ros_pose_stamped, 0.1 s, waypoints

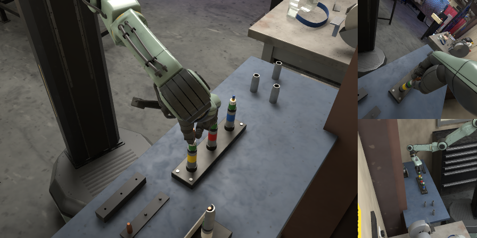R 640 15 155, 0 0 -100, -55 83 0, 3, tips 20 44 149, 31 66 150, 8 66 149, -13 48 77. Base. Camera 1077 -351 767, -57 43 -70, 60 80 0
pose: {position: {x: 0.6403, y: 0.0151, z: 0.1550}, orientation: {x: 0.289, y: -0.957, z: 0.001, w: 0.002}}
gripper: {position: 0.0026}
thumb: {thumb_x: 0.0199, thumb_y: 0.0441, thumb_z: 0.1485}
index: {index_x: 0.0307, index_y: 0.0658, index_z: 0.1497}
middle: {middle_x: 0.0078, middle_y: 0.0658, middle_z: 0.1494}
ring: {ring_x: -0.0132, ring_y: 0.0483, ring_z: 0.0770}
base: {forward: 0.0000, left: 0.0000, turn_left: 0.000}

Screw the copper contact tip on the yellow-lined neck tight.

pose: {position: {x: 0.6377, y: 0.0145, z: 0.1551}, orientation: {x: 0.068, y: -0.998, z: 0.001, w: 0.001}}
gripper: {position: 0.0000}
thumb: {thumb_x: 0.0207, thumb_y: 0.0550, thumb_z: 0.1449}
index: {index_x: 0.0296, index_y: 0.0609, index_z: 0.1480}
middle: {middle_x: 0.0078, middle_y: 0.0610, middle_z: 0.1470}
ring: {ring_x: -0.0132, ring_y: 0.0483, ring_z: 0.0736}
base: {forward: 0.0003, left: 0.0000, turn_left: 0.000}
